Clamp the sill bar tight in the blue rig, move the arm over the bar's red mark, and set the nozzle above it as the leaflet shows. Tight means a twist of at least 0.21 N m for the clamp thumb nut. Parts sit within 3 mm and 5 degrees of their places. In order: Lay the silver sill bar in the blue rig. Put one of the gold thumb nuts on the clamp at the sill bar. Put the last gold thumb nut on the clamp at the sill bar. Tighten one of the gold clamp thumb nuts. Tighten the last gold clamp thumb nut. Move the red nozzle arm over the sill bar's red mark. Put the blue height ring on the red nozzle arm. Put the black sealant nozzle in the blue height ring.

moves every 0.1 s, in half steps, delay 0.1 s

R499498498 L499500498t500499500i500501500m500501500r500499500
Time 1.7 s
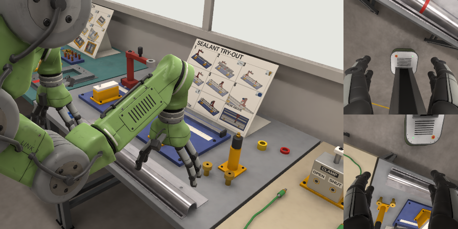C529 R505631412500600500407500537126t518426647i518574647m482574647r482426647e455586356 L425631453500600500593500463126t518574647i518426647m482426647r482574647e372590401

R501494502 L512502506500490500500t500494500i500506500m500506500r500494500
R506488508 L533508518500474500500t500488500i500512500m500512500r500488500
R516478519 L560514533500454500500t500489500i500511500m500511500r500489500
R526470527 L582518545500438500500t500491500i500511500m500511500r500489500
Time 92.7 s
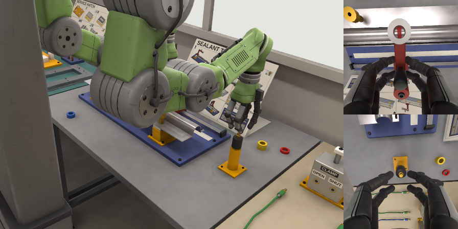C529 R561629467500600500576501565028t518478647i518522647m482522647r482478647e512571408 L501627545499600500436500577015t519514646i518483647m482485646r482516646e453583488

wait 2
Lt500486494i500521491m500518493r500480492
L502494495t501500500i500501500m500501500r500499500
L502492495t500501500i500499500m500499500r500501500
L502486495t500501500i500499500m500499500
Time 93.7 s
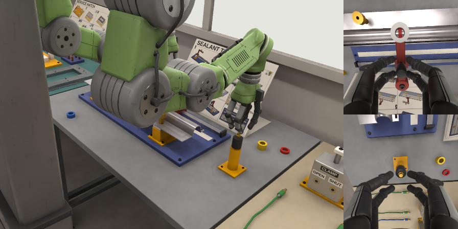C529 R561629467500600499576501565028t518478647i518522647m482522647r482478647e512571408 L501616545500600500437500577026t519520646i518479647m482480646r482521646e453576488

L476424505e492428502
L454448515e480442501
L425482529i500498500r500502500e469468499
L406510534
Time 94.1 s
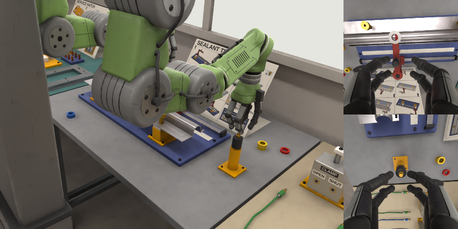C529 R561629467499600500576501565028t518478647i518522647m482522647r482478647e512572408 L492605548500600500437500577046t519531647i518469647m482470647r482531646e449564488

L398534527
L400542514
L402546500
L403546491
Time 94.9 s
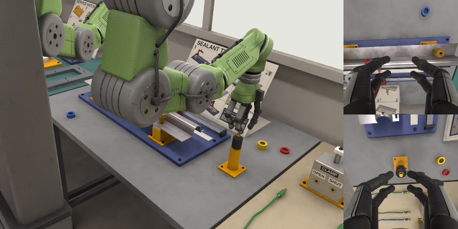C529 R561629467500600500576501565028t518478647i518522647m482522647r482478647e512572408 L453622550500600499437501577046t519531647i518469647m482469647r482531646e434574478

L402548485
L401552483
L402552485
L402554485
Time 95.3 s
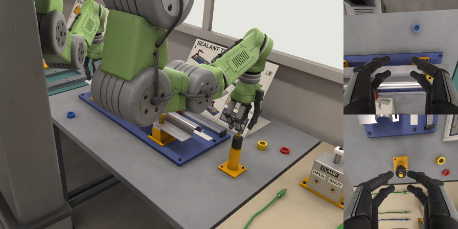C529 R561629467500600500576501565028t518478647i518522647m482522647r482478647e512572408 L430634547500600499437501577046t519531647i518469647m482469647r482531646e429579471

L402554489
L404554490
L422554491
L444554489
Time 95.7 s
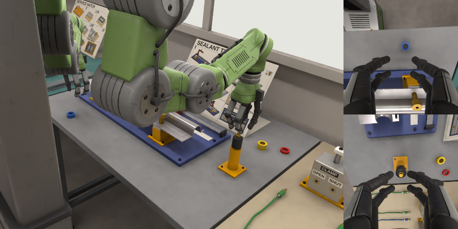C529 R561629467500600500576501565028t518478647i518522647m482522647r482478647e512572408 L412644546500600499437501577046t519531647i518469647m482469647r482531646e427582470

L470550492
L487540495
L496522497
L498508496
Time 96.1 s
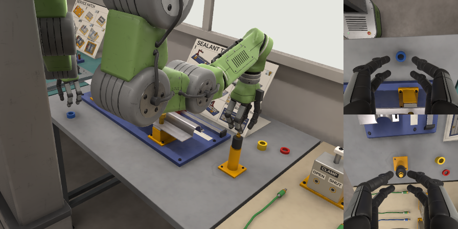C529 R561629467500600500576501565028t518478647i518522647m482522647r482478647e512572408 L407654545500600499437500577046t519531647i518469647m482469647r482531646e426586471

hold
hold
R499536498t500497500i500504500m500503500r500497500 L499530498t499495500i500505500m500505500r500495500
R497570499 L497560499
R497576499i500503500m500503500r500497500 L497568499t500495500i500505500m500505500r500495500
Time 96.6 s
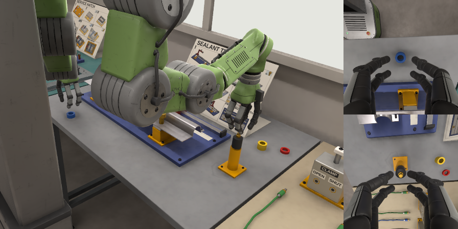C529 R561631467500600500576500565030t518477647i518523647m482523647r482478647e512573408 L406657545500600500437500577044t519530647i518470647m482470647r482530646e426586471

R500556500 L500552500t500499500i500502500m500502500r500499500
R499532498 L501530497t500493498i500511497m500511497r500489497
Lt500498500i500502500m500502500r500498500
Lt500495499i500507498m500507498r500493499
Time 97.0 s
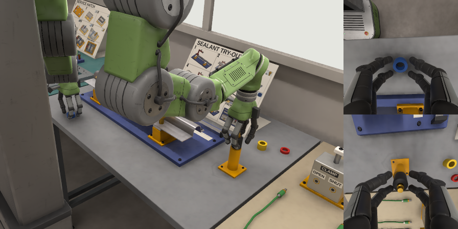C529 R561644468499600499576501565035t518475647i518525647m482525647r482475647e513577408 L406668545500600499437501577032t518524646i518476646m482477646r482524646e426590472

Lt500502501i500497501m500497501r500503501
L499498498m500497501r500503501
hold
R500500500 L500500500
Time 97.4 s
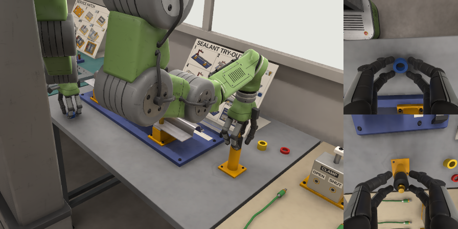C529 R560644467500600500576501565035t518475647i518525647m482525647r482475647e512577408 L406668545499600500437500577030t518523646i518477646m482478646r482523646e426590472

L501500502
hold
hold
hold
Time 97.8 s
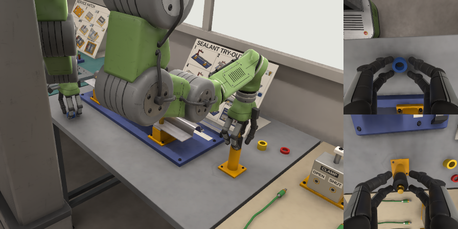C529 R561644468500600500576501565035t518475647i518525647m482525647r482475647e512577408 L406668545499600499437500577031t518524646i518477646m482477647r482523646e425590472

Rt500506500i500494500m500494500r500506500 Lt500495500i500505500m500505500r500495500
Rt500511500i500489500m500489500r500511500 L500498496t500489500i500511500m500510500r500489500
Rt500512500i500488500m500488500r500512500 Lt500497499i500504499m500504499r500496499
R501498497t500502499i500497499m500497499r500503499 L498498496500498500500t500494498i500509497m500510497r500490497
Rt500505498i500492497m500492497r500508497 Lt500496500i500503500m500504500r500497500
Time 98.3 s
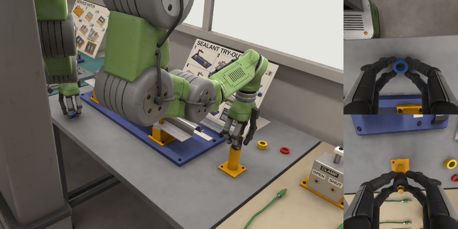C529 R561644468500600500576501565014t518486647i518515647m482515647r482485647e512577408 L406668545499600499437500577017t518517646i518484646m482484646r482516646e426590472

R500498500t500509496i500487495m500487495r500513495 L498498496500500500500t500498500i500502500m500503500r500497500
Rt500507499i500492498m500492498r500508498 Lt500496498i500508497m500507497r500492497
Rt500505499i500493498m500494498r500507498 L501500497t500492496i500514494m500513494r500487494
Rt500505498m500494498r500508497
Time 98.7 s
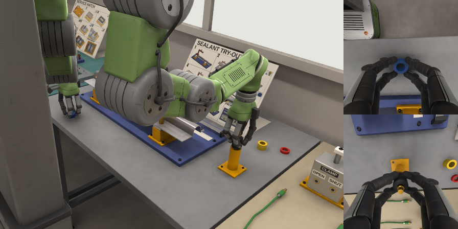C529 R561644468500600499576501565007t519488645i518511645m482510645r482488645e513577408 L406668545499600499436500577014t518515646i518485646m482486646r482514646e426590472

Ri500492497 Li500510496r500490496
R501494497 L499494498m500507497
R501472497 L499474498
R500446500 L502452499
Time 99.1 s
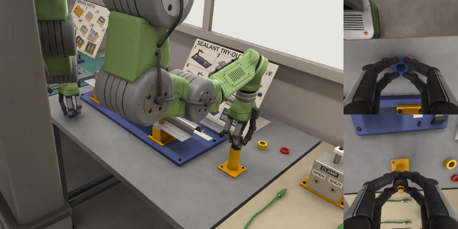C529 R561643468499600499576501565007t519488645i518511645m482510645r482488645e512577408 L406668545499600499436500577007t519512644i518488644m482490644r482512645e426589472

R499426498 L508436498
R498416496t499506498i500490496m500492497r500510496 L516428497
R497408495t499507497i500489495m500490496r500511495 L537422498
R498406496t499508497i500488495r500512495 L563422501
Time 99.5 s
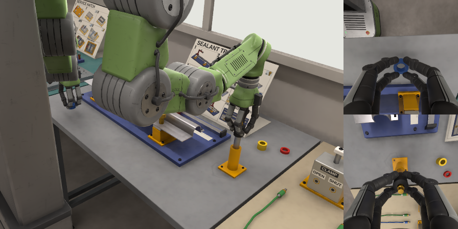C529 R561628468500600500576500565006t519489645i518511645m482510645r482489645e512570408 L409654545499600500436500577008t519512645i518488644m482490644r482512645e427586470

R494428501m500490496 L583430502e511474495
R486454509 L594440502
R477468518 L599444503
R472470525 L598446506
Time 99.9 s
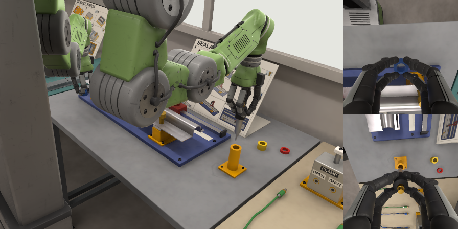C529 R559615469500600500576500565006t519489645i518511645m482510645r482489645e512564409 L426640546499600500436499577008t519512645i518488644m482490644r482512645e429581469

R465472528e497492517 L600446505
R464474526e495500518 L603448502
R464474526e495496518 L604450495
R465474528 L602452486
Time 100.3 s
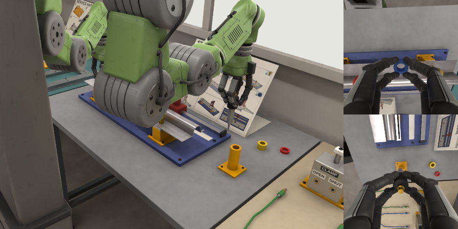C529 R553610475500600499576500565006t519489645i518511645m482510645r482489645e511563412 L444631547499600500436499577008t519512645i518488644m482490644r482512645e431579472

R464476526 L600456477
R462476523e494492514 L597458471
R462476523e493496517 L598460464
R464474522 L596464460
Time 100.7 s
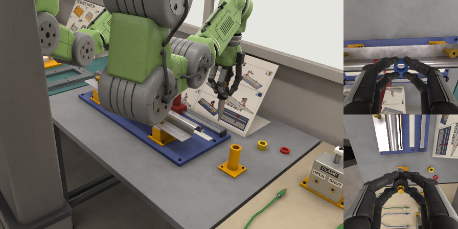C529 R544605481500600499576500565006t519489645i518511645m482510645r482489645e509561415 L468621543499600500436499577007t519512644i518488644m482490644r482512645e437575475

R468478522 L586472463
R471484518 L570480466
R480488514 L551492473
R486488509 L533502482
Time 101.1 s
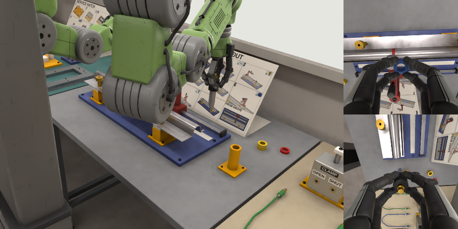C529 R538601486500600499576501565006t519489645i518511645m482510645r482489645e508558418 L485616535499600500436499577007t519512644i518488644m482490644r482512645e441573476

R493494503 L515504490
R496496500
L498498496
hold
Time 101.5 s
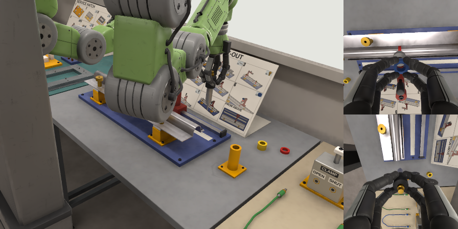C529 R537601487500600499576501565006t519489645i518511645m482510645r482490645e508558419 L488616534499600499436500577007t519512644i518488644m482490644r482512645e442574476

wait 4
L498498496
hold
hold
Ri501488495m501490496r501510496
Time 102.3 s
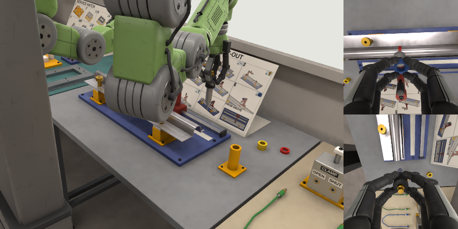C529 R537601487500600500576501565006t519489645i518511645m482510645r482489645e508558419 L488616534499600499436500577007t519512644i518488644m482490644r482512645e442574476

L500502496
L501508493
L500514491
L498516492
L499516494
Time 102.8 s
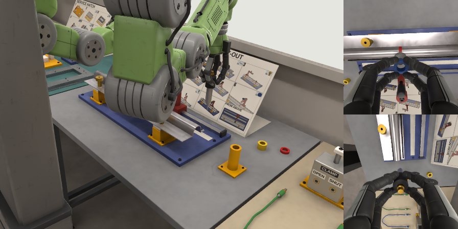C529 R537601487500600500576501565006t519489645i518511645m482510645r482489645e508558419 L488619533499600499436500577007t519512644i518488644m482490644r482512645e441576475

L499514494
L498506496
hold
L499500498
